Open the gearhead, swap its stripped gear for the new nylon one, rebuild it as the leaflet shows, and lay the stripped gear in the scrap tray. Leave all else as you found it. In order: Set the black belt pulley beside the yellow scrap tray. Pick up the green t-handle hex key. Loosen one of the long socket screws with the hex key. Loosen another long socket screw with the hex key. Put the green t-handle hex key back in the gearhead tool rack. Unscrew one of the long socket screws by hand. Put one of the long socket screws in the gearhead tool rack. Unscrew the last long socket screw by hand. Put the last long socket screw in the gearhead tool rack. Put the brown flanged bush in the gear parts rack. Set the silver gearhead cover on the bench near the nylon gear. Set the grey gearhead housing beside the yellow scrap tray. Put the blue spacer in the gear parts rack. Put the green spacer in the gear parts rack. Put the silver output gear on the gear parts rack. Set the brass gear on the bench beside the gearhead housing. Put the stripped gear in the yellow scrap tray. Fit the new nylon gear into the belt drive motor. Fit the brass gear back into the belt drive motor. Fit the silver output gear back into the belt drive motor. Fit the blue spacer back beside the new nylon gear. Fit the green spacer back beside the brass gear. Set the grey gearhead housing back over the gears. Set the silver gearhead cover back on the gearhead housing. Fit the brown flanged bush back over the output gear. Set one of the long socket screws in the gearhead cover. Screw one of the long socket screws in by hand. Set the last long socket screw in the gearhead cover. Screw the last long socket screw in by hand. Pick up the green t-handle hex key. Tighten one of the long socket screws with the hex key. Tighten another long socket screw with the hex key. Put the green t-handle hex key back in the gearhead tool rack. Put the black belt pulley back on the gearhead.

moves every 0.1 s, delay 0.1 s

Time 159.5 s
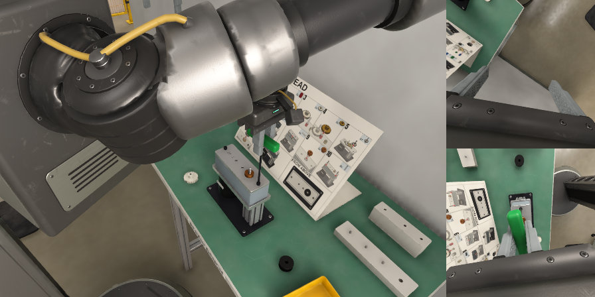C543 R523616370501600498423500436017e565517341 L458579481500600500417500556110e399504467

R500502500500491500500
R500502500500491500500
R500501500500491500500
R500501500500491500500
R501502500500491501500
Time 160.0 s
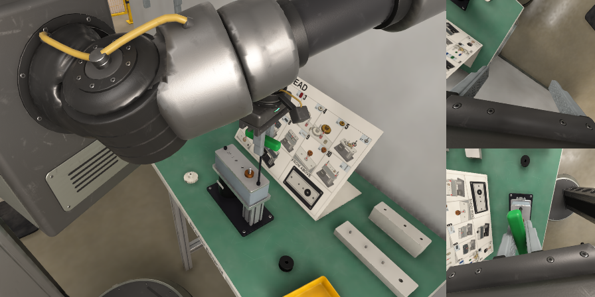C543 R523616370501600498434500425017e565517341 L458579481500600500417500556110e399504467

R501502499501491501500
R500502499501491500500
R500501500500491500500
R500501500500491500500
R500502500500491500500
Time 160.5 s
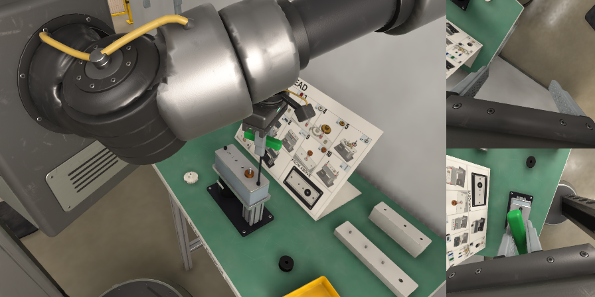C543 R523616370501600499446500416017e566518340 L458579481500600500417500556110e399504467

R500502500500491500500
R500501500500491500500
R500501500500491500500
R500501500500491500500
R500501500500491500500
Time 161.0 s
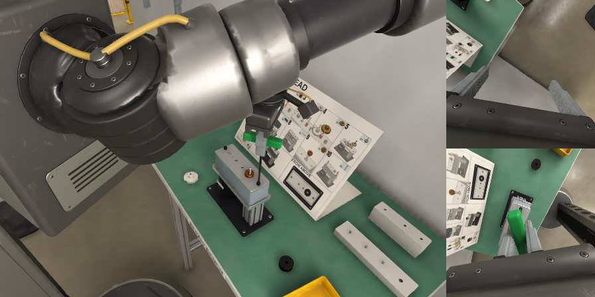C543 R523616370501600499460500408017e566519340 L458579481500600500417500556110e399504467

R500502500500491500500
R500501500500491500500
R500501500500492500500
R500502500500491500500
R500502500500491500500
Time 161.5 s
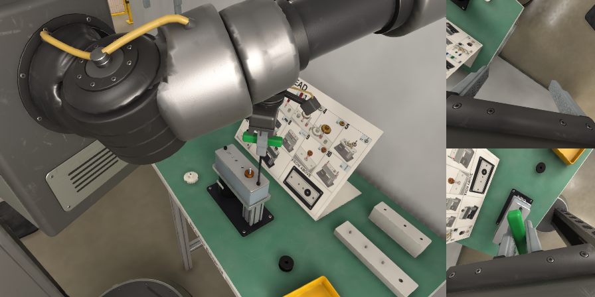C543 R523616370502600499474500403017e566519340 L458579481500600500417500556110e399504467

R500501500500491500500
R501501500500491501500
R501502500500491501500
R500502500500492500500
R500501500500492500500
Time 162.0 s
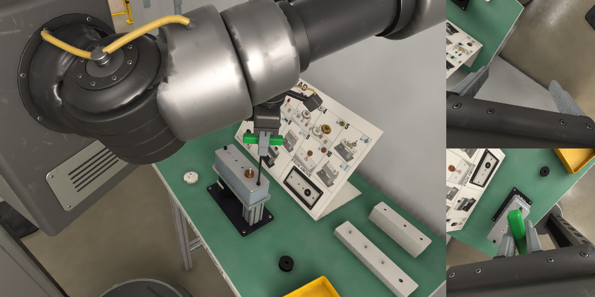C543 R523616370501600499489499401017e566520339 L458579481500600500417500556110e399504467

R500501500500491500500
R500502500500491500500
R500502500500491500500
R500501500500491500500
R500501500500491500500
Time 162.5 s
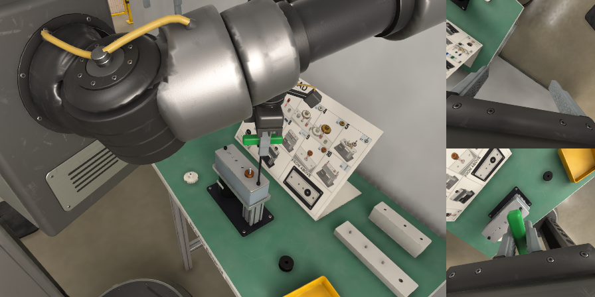C543 R523616370501600499504499400017e566520340 L458579481500600500417500556110e399504467

R500501500500491500500
R500502500500491500500
R500502499501491500500
R500501499501491500500
R500501500500491500500
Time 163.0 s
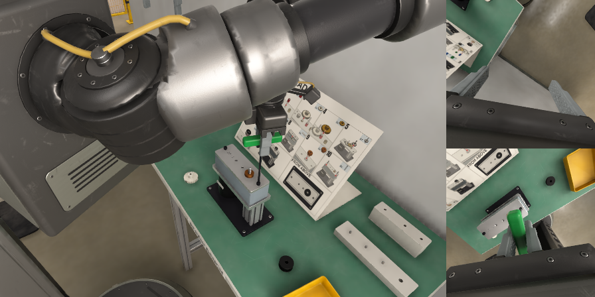C543 R523616370502600500520500402017e566520340 L458579481500600500417500556110e399504467

R501501500500491501500
R500502500500491500500
R500501500500491500500
R500501500500491500500
R500501500500491500500
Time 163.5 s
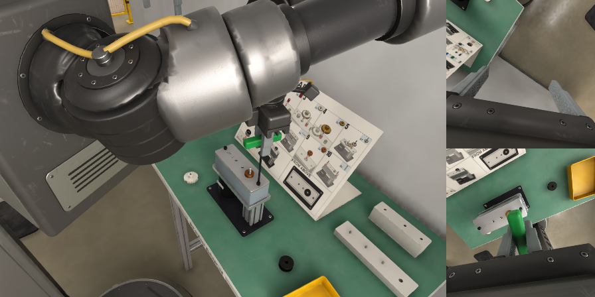C543 R523616370501600500534500406017e567521339 L458579481500600500417500556110e399504467

R500502500500491500500
R500502500500491500500
R500501500500491500500
R500501500500491500500
R500501500500494500500
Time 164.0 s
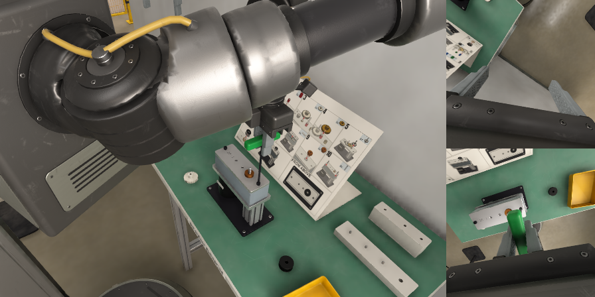C543 R523616370501600500548500412017e567522339 L458579481500600500417500556110e399504467

R500501500500497500500
hold
hold
hold
hold
R500502500
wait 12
R500503500
R500503500500498500500
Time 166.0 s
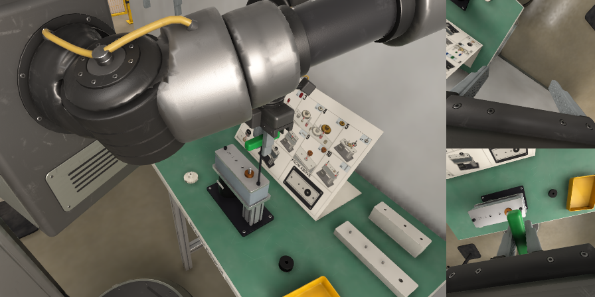C543 R523616370501600500552499415017e567522339 L458579481500600500417500556110e399504467

R500503500500490500500
R501503500500481501500
R501503500500476501500
R501504500500475501500
R500503500500475500500
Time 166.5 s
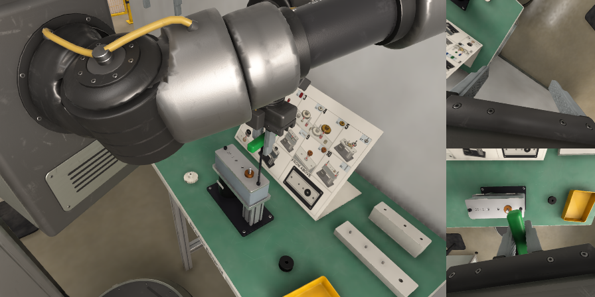C543 R523616370501600500572499431017e567523338 L458579481500600500417500556110e399504467

R500503500500475500500
R500503500500475500500
R500502500500478500500
R500499500
R501498499501498501500
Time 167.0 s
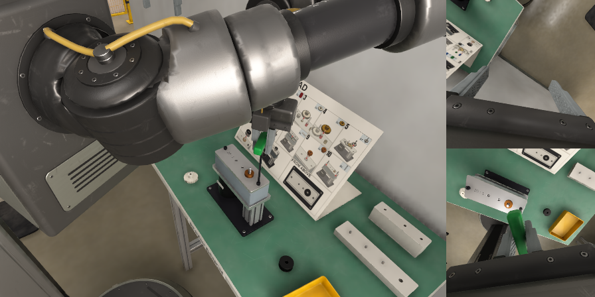C543 R523616370501600500593499464017e568524338 L458579481500600500417500556110e399504467

R500498499501503500500
R500499499500504500500
R500500499500503500500
R500500500
hold
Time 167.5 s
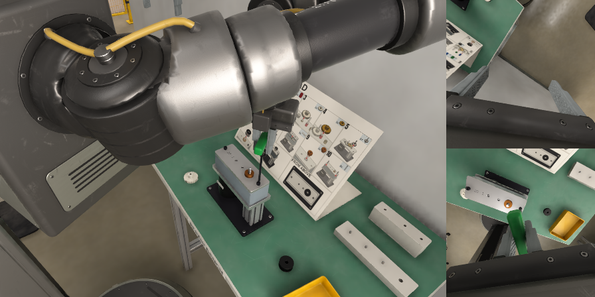C543 R523616370501600501592500460017e568524337 L458579481500600500417500556110e399504467

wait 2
R500499500
R500494499
R501489499499501500500e497485498
R505489497499502500500e497481493
R512491495499505500500e500486484
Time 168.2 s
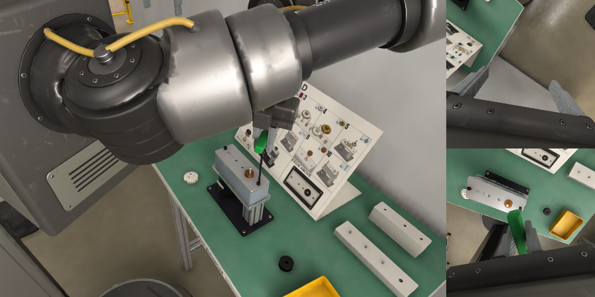C543 R523614370501600501592500460017e568522336 L458579481500600500417500556110e399504467

R525495491499508500500e507498468
R536498486500512500500e510506456
R547500483500515500500e510510448
R553501481500517500500e508512447
R553501481500517499500e505513449
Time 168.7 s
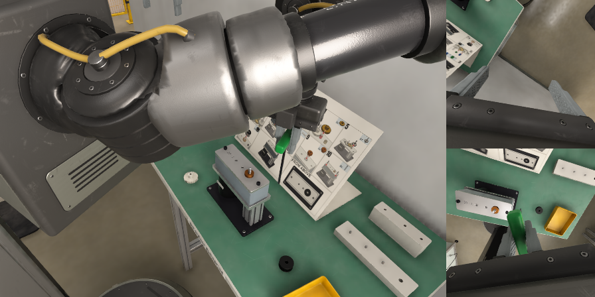C543 R536612365500600500584500446017e570520320 L458579481500600500417500556110e399504466

R552501481500517499500e502512455
R553503484500516499500e500513464
R554506488500515499500e500511475
R555511494500513499500e500510488
R555515500500511499500e501508500
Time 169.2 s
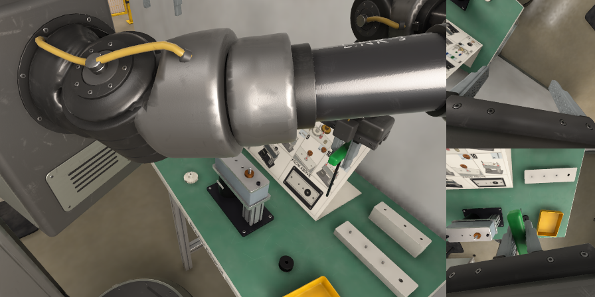C543 R563613356500600500566500424017e571527299 L458579481500600500417500556110e399504467

R554520507500508499500e503509512
R551523512500506499500e504511522
R548526519500504499500
R546526523
R543525525500501498500
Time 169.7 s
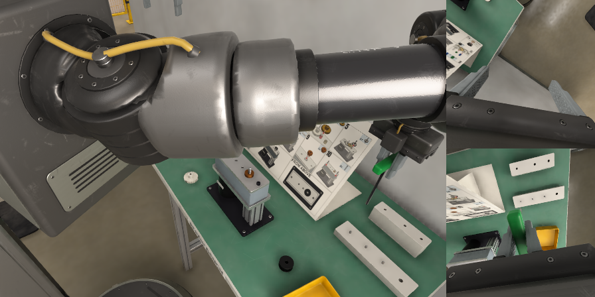C543 R589623359499600499554500416017e573532305 L458579481500600500417500556110e399505466

R541525524
R535523520
R528521515501501499500e498521531
R517520510e498523520
R508521506
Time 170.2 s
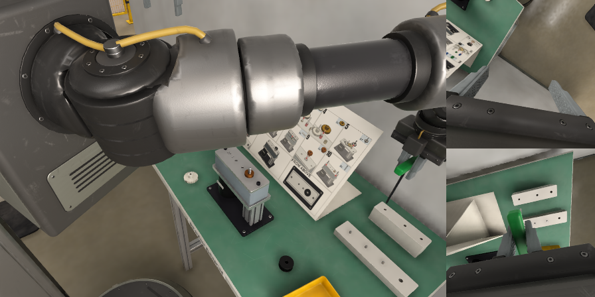C543 R608635368500600499553500415017e573540325 L458579481500600500417500556110e399504467

R503520503
R501515502
R500508501
hold
R499500500
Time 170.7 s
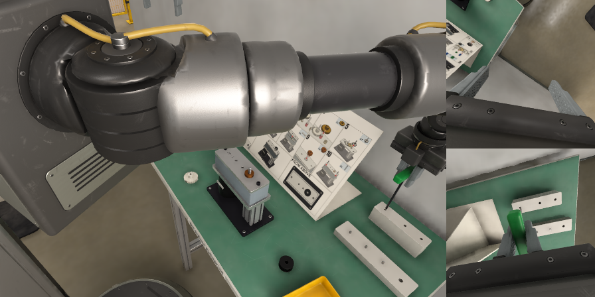C543 R611643370500600500552500415017e572547329 L458579481500600500417500556110e399504467

hold
hold
R500501501
R501502501
R501504501
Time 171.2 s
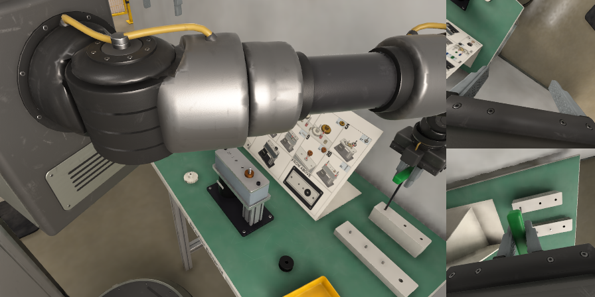C543 R611644370500600500552500415017e572547329 L458579481500600500417500556110e399504467

R501505501
R500506501
R500506500
R500505500
R500505500
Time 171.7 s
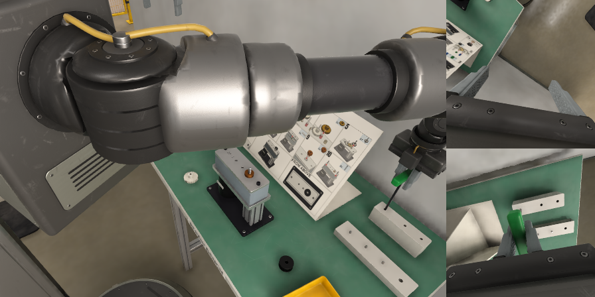C543 R611646370500600500553500415017e572549331 L458579481500600500417500556110e399504467

R500505500
R500506499
R499506499
R500506499
R500505499
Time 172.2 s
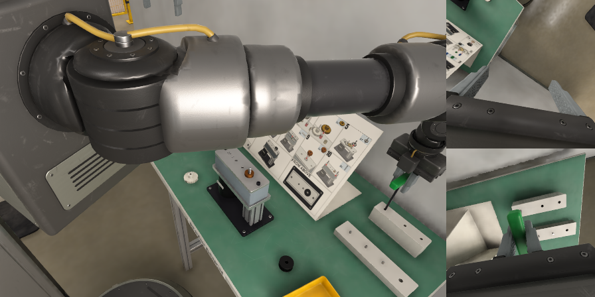C543 R611649370500600500553500415017e571551331 L458579481500600500417500556110e399504467

R500505499
R500505500
R500505500
R501505500499500500500
R500505500
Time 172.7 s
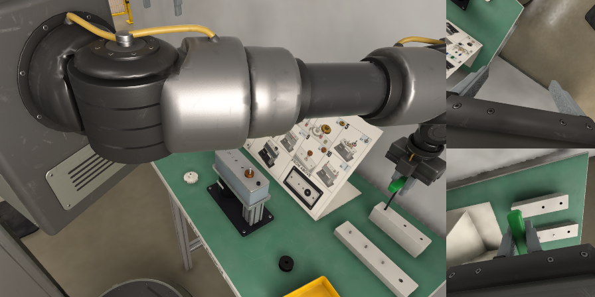C543 R611652370500600500552500415017e571553332 L458579481500600500417500556110e399504467

R500506500
R500506500
R500506500
R500506500
R500506500
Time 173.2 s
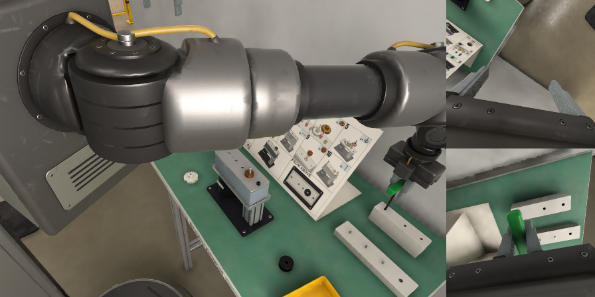C543 R611655370500600500552500415017e570555334 L458579481500600500417500556110e399504467

R500505500
R500505500
R500505500
R500500500
hold
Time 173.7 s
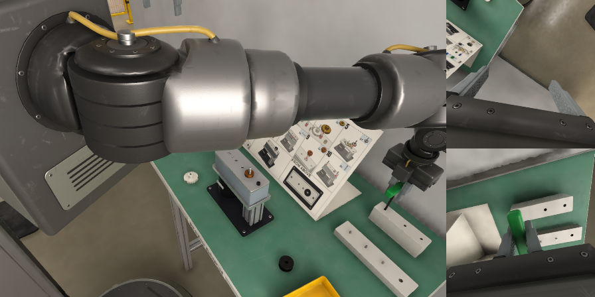C543 R611657370500600500552500415017e570557335 L458579481500600500417500556110e399504467

hold
hold
hold
hold
R500500500500500500517
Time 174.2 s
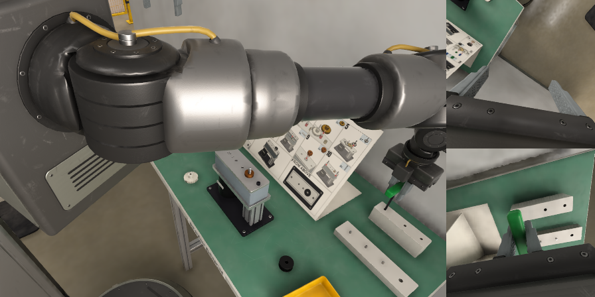C543 R611657370500600500552500415017e570557335 L458579481500600500417500556110e399504467

hold
hold
hold
hold
hold
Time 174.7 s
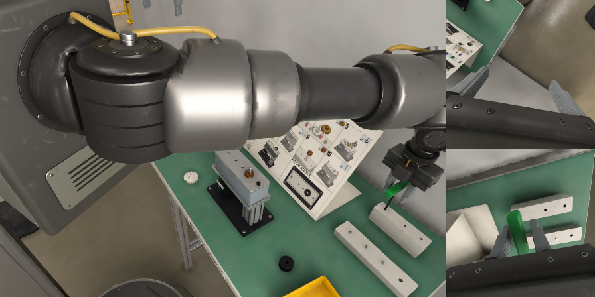C543 R611657370500600500552500415034e570557335 L458579481500600500417500556110e399504467

hold
R499493500
R499486500
R499475500
R499467498
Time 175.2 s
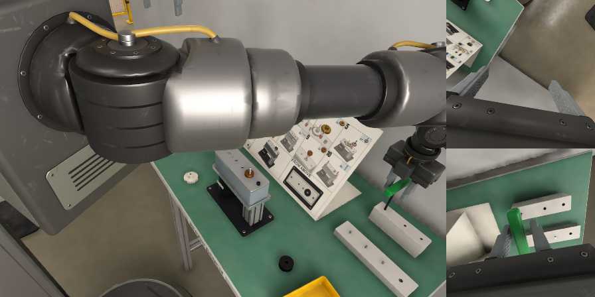C543 R611654370500600500553500415034e570555334 L458579481500600500417500556110e399504467

R497466497500499500500
R493470495500497500500
R485478492500495500500
R477485487500492500500
R467491482500489500500
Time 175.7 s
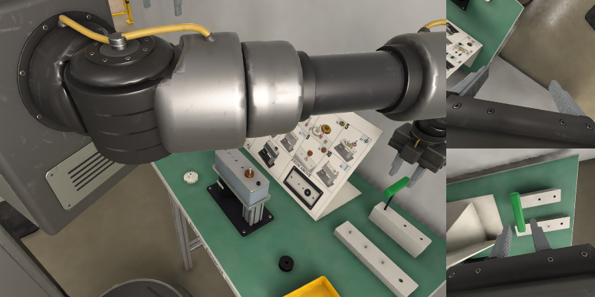C543 R607640368501600500557500418034e573545325 L458579481500600500417500556110e399504467

R460493479500486500500
R454493479500483501500
R452494482500481501486
R453495487500480501500
R456497493500480500500
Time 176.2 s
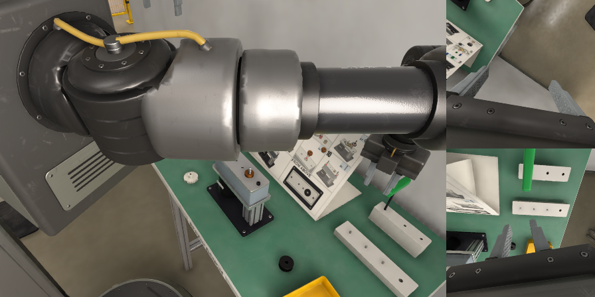C543 R586636359501600500577499436026e573541306 L458579481500600500417500556110e399504467

R460498498499480500500
R462498502499480501500
R464499504500480501500
R464500506500480501500
R465500506500480501500
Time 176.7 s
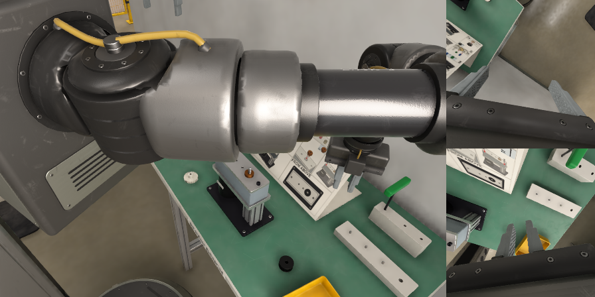C543 R567635359501600500594499466020e573541304 L458579481500600500417500556110e399504467

R465500507500480501500e500497517
R466500507500480500500
R467500507500481500500
R467500508499480500500
R466501508499480500500
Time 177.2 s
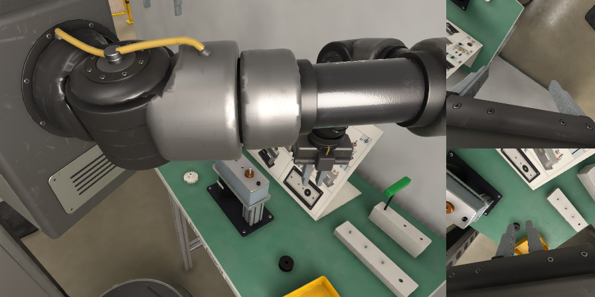C543 R550635362501600500600499499020e573540312 L458579481500600500417500556110e399505466

R466500509500480500500
R466500508500480501500
R467499508500481501500e495497532
R467499507500481501500
R470500506500483500500
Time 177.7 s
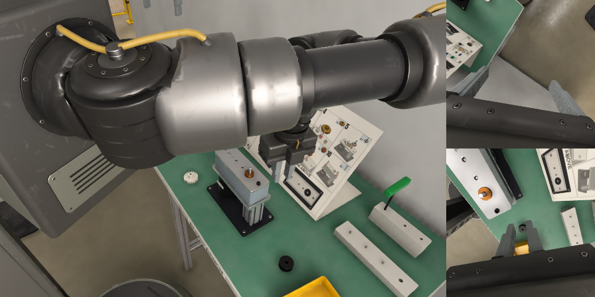C543 R533635367501600500594499534020e572540327 L458579481500600500417500556110e399505466

R474502505500485500500
R480507505500489500500
R487513504500492500500
R493516502
R498515500
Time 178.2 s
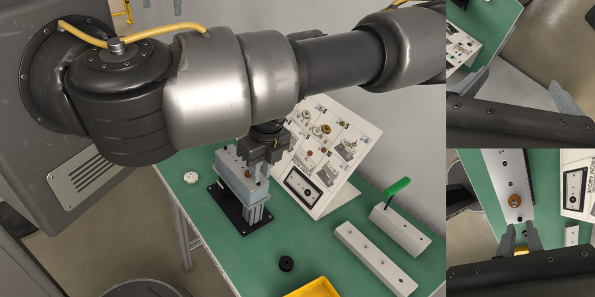C543 R523639369501600500585499552020e569542341 L458579481500600500417500556110e399505466

R500510499
hold
hold
hold
R500501501
R500502501
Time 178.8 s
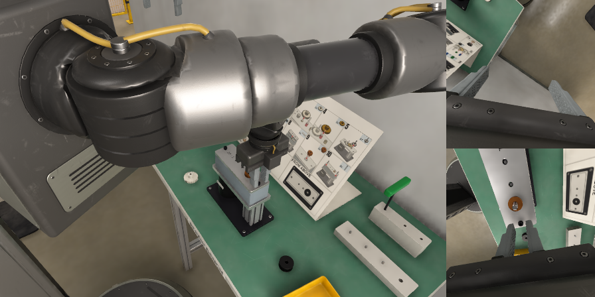C543 R523642369501600500585499553020e569546342 L458579481500600500417500556110e399505466

R500503501
R499504501
R499503501
R499502501
R500502500
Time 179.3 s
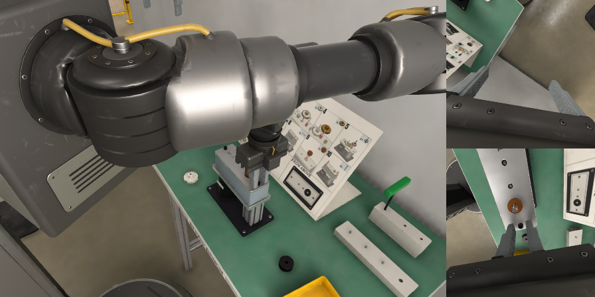C543 R523644370501600500585499553020e569547342 L458579481500600500417500556110e399505466

R500502500
R500502500
R500502500
R500502500
hold
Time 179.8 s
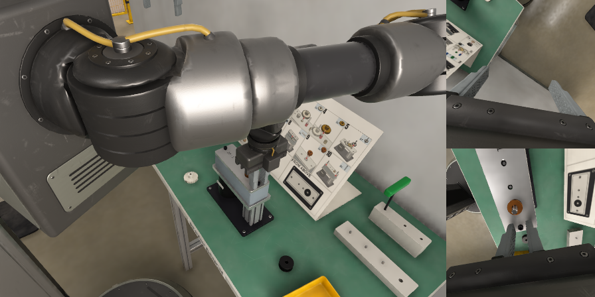C543 R523645370501600500585499553020e569548342 L458579481500600500417500556110e399505466

R499501500
R500500500
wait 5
R499500500500500500496
R499499500
hold
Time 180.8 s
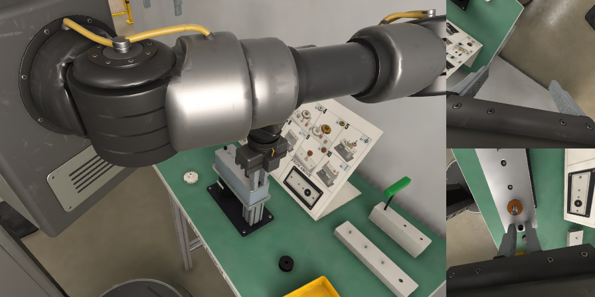C543 R523645370501600500585499553016e569548342 L458579481500600500417500556110e399505466

hold
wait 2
R500500500500500501497
R500500500500500501497
R500500500500500500500
R500500499500500500497
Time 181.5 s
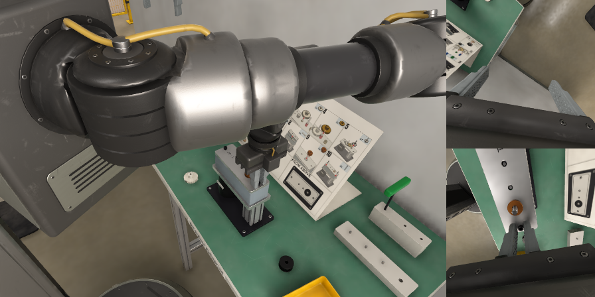C543 R523645370500600500585500553013e569548342 L458579481500600500417500556110e399505466

hold
R500500500500500500497
hold
R499500500
hold
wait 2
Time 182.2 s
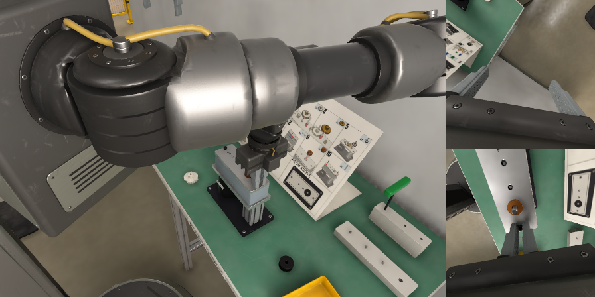C543 R523645370500600500585500553009e569548342 L458579481500600500417500556110e399505466

hold
R500500500
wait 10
R500500500500496500500
R500500500500490500500
R500500500500485500500
R500500500500484500500
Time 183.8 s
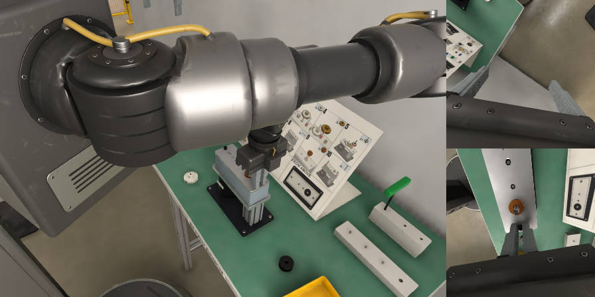C543 R523645370500600500580500560009e569548342 L458579481500600500417500556110e399505466

R500500500500483500500
R500500500500483500500
R500500500500483500500
R500500500500484500500
R500500500500484500500
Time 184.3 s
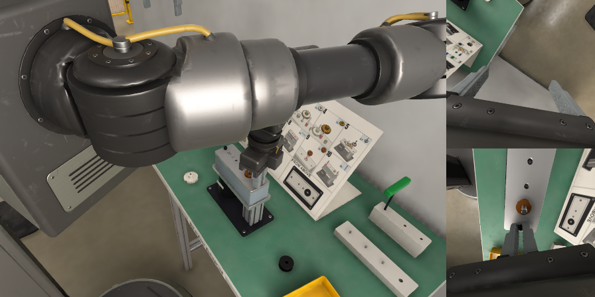C543 R523645370500600500559500581009e569549342 L458579481500600500417500556110e399505466

R500500500500484500500
R500500500500483500500
R500500500500483500500
R500500500500483500500
R500500500500484500500
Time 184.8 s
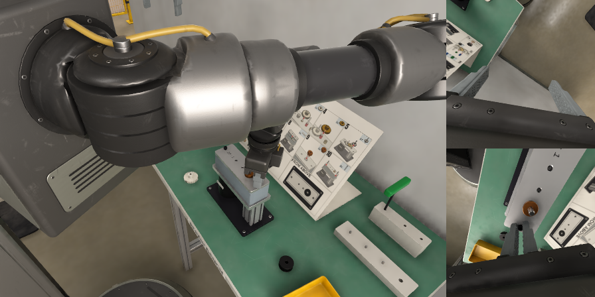C543 R523645370500600500534500594009e569549341 L458579481500600500417500556110e399505466

R500500500500484500500
R500500500500484500500
R500500500500483500500
R500500500500483500500
R500500500500487500500
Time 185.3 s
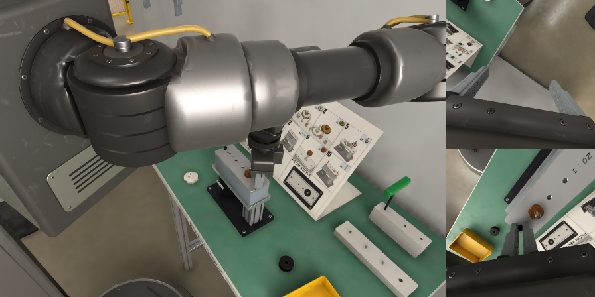C543 R523645370500600500505500600009e569549341 L458579481500600500417500556110e399505466

hold
R500500500500498500500
hold
hold
R500500500500500500507
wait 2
